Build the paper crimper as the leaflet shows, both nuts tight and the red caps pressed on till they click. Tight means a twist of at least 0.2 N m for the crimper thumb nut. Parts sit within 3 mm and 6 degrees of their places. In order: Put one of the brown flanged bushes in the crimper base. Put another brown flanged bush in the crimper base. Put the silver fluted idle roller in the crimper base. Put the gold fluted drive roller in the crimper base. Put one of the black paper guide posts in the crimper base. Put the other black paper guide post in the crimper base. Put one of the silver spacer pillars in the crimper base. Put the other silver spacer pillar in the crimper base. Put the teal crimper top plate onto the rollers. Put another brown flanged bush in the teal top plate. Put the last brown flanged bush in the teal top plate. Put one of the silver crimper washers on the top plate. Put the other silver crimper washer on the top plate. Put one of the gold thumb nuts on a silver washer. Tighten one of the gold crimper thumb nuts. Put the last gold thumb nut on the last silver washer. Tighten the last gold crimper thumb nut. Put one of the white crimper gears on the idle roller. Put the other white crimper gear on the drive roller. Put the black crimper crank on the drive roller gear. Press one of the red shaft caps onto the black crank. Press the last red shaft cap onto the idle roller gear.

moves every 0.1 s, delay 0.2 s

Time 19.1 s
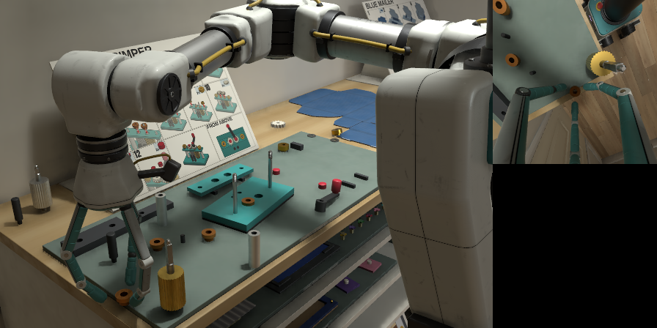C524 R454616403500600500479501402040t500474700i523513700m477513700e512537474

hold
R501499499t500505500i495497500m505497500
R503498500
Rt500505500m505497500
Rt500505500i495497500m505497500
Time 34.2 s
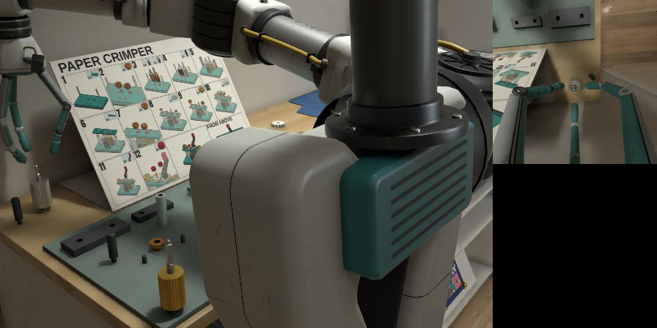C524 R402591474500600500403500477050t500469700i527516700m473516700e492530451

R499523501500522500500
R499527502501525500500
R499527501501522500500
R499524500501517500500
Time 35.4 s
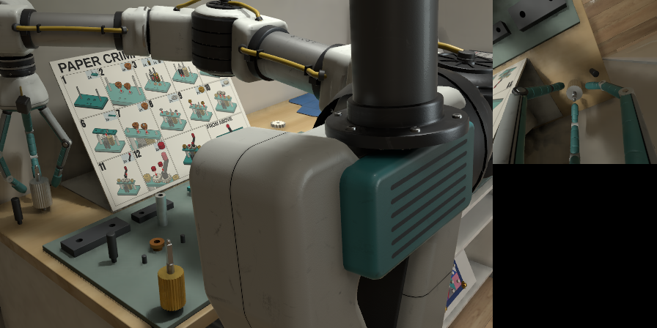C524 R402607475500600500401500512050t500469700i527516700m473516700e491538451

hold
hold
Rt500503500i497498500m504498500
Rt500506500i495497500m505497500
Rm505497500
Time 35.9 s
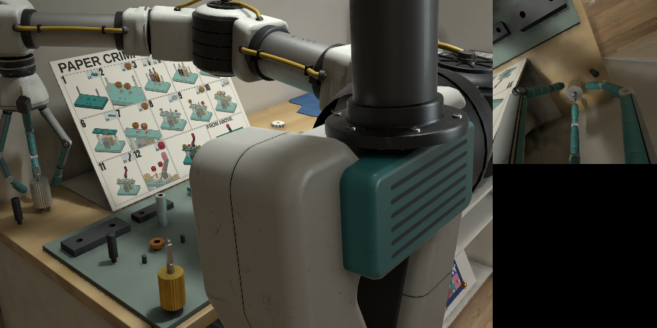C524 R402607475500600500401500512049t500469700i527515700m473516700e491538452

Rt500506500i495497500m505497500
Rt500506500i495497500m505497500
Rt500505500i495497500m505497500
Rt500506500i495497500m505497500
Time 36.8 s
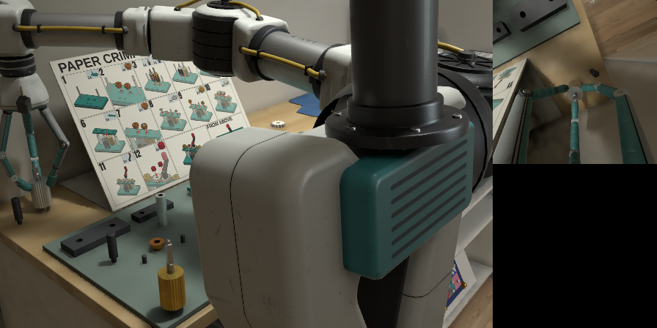C524 R402607475500600500401500512030t500479699i519511699m482511700e491538452

hold
Ri488493496
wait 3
R504490496
R509483493500498500500
R523480485500494500500
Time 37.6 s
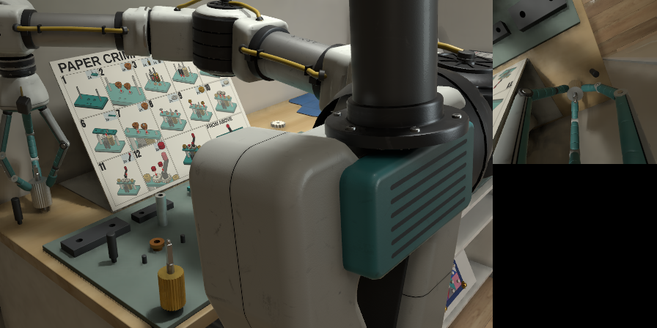C524 R402606475500600500401500512029t500480699i519511699m482511699e492538452

R538482477500490500500
R551484473500487500500e554493531
R558484472500485500500e557492529
R559485471500484500500
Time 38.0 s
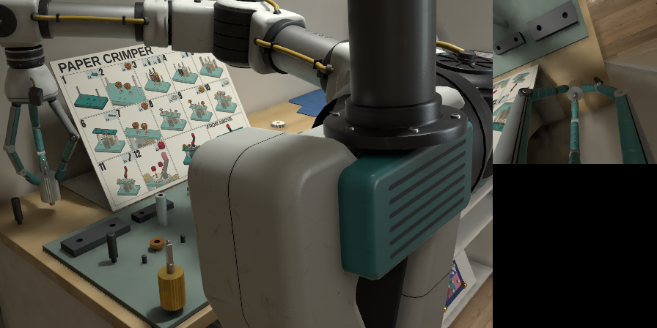C524 R412601470500600501400500503029t500480699i519511699m482510699e504535459

R555486472500485499500
R545488476499488499500
R533491482499491499500
R520494489
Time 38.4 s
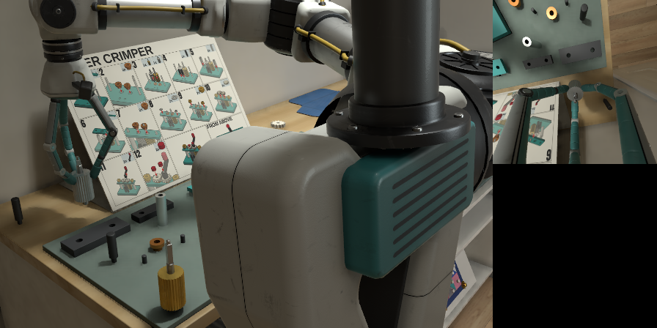C524 R430597462499600502401500486029t500480699i519511699m482510699e522533467

R509497494
R503498497500499499500
hold
hold
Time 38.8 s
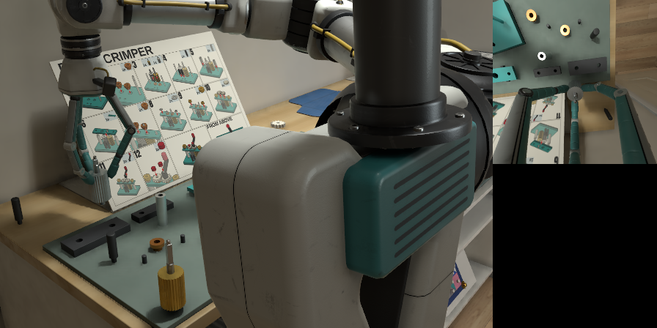C524 R435596459500600501402500482029t500480699i519511699m482510699e526533468

hold
B500497500
B500487500
B501473500
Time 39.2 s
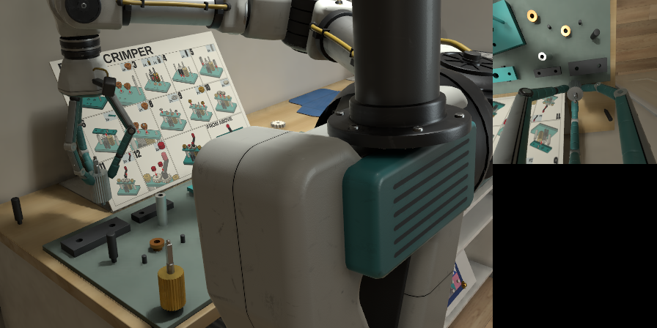C524 R435596459500600501402501482029t500480699i519511699m482510699e526533468

B501459500
B501448500
B501441499
Rm513493496 B501439499
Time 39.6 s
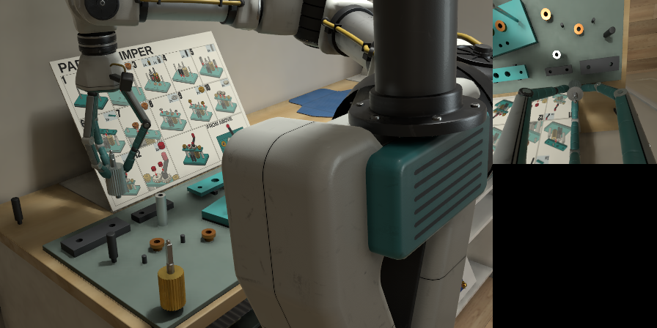C524 R445596470501600502402501482029t500480699i519511699m482510699e538533480

B501441499
B501446500
B501454500
B501464499
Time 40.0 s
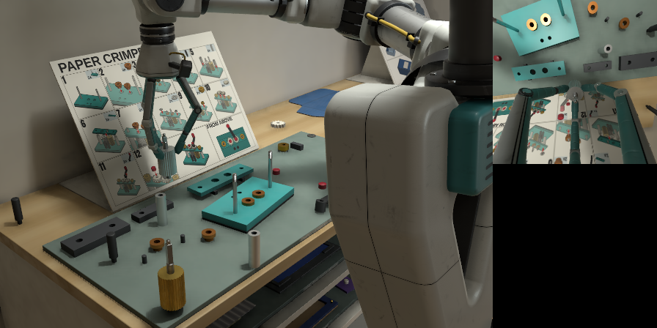C524 R464596491500600501402500482029t500480699i519511699m482511700e555533499

B500477499
hold
hold
hold
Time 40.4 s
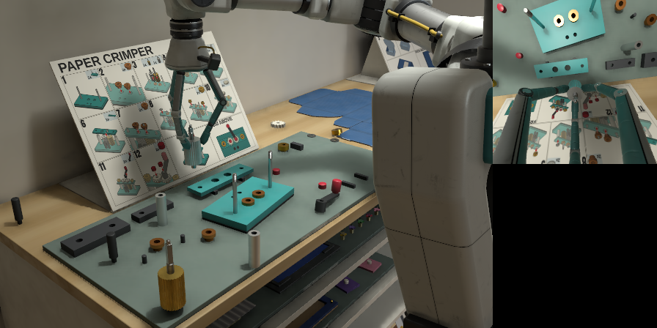C524 R472596499500600501402500482029t500480699i519511699m482511700e561533506

hold
hold
R503499501 B500500500
R502500500
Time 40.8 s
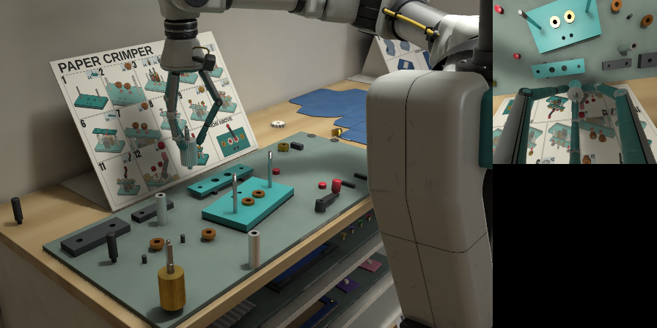C524 R470596497501600502402501482029t500480699i519511699m482511700e561533506

Re500499499
Re501495498
Re501491496
Re501489495
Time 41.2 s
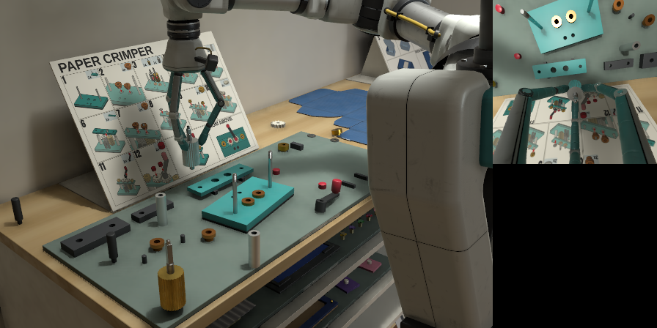C524 R470596497500600501402501482029t500480699i519511699m482511700e561533506

Re501488495
R500499498e501488496
Re501490497
R500497499e501493498
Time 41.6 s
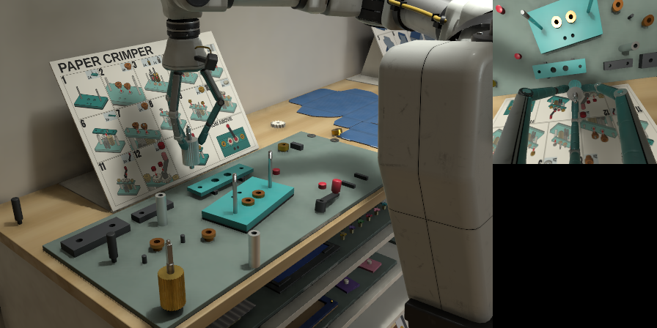C524 R470596497500600501402501482029t500480699i519511699m482511700e561528504

R500497499e502498499
Re500498499
hold
hold
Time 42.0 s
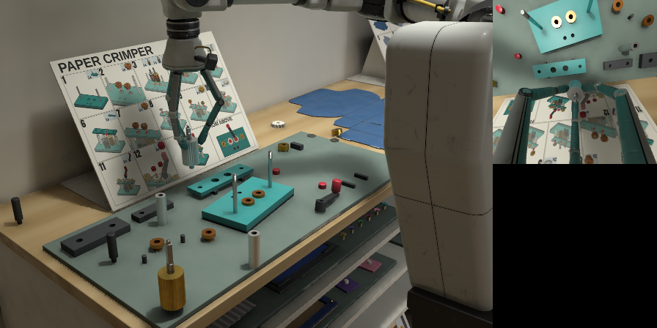C524 R470596497500600501402501482029t500480699i519511699m482511700e562526503

hold
hold
R509497493500498500500
R519495486500495500500t500508498i487493496
R534491476501491500500
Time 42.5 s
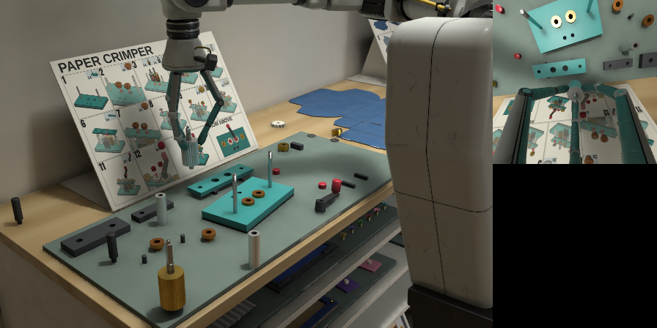C524 R470596497500600501402501482029t500480699i519511699m482511700e562526503

R545488468501488500500
R554485462500486500500
R559484459500485500500e548494506
R558487461500485499500e545494504
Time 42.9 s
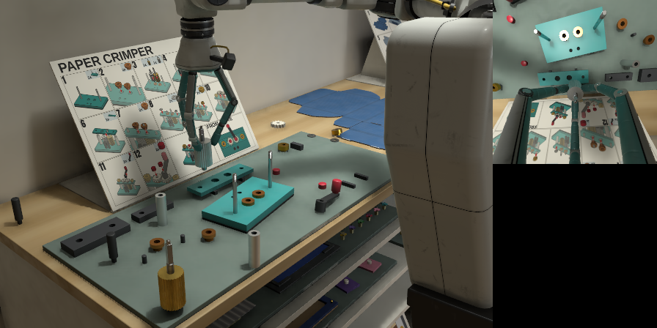C524 R481593490500600502404500472029t500480699i519511699m482511700e573525506

R552492464500485499500e539497502
R539502472499489499500e530502501
R525512479499493499500
R513520487
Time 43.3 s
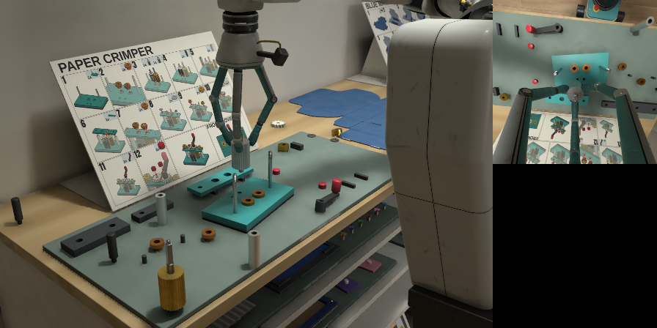C524 R499590478499600503410500456029t500480699i519511699m482511700e587524507

R506521492
R502515496
hold
hold
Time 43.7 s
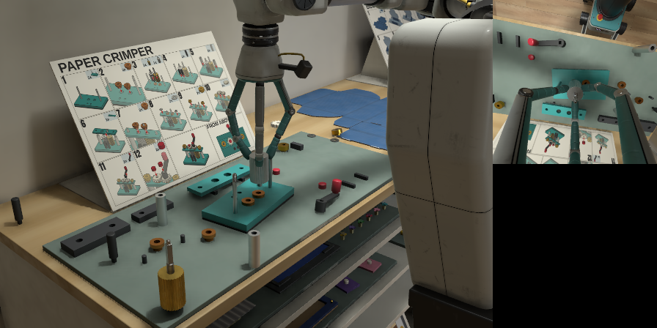C524 R504596474500600502412501453029t500480699i519511699m482511700e589527507

hold
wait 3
R500499500
hold
hold
